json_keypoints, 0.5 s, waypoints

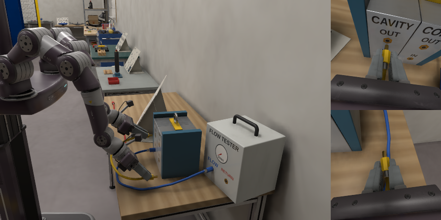R 563 -331 62, 71 -9 -70, 17 -94 29, 17. L 544 -123 135, 81 15 -57, 18 -98 0, 17. Base. Camera 593 -1189 674, 4 93 -37, 100 -3 2
{"right": {"points": [477.6, -320.2, 146.2, 559.5, -313.2, 56.8, 565.9, -348.3, 67.6]}, "left": {"points": [447.1, -141.2, 203.5, 547.3, -141.4, 134.9, 540.5, -104.7, 135.0]}, "base": [0.0, 0.0, 0.000]}

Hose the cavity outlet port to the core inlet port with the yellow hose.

{"right": {"points": [477.5, -320.2, 146.3, 560.8, -321.1, 59.4, 564.3, -340.3, 65.3]}, "left": {"points": [466.9, -138.4, 202.5, 565.8, -130.2, 134.2, 562.1, -110.5, 134.2]}}
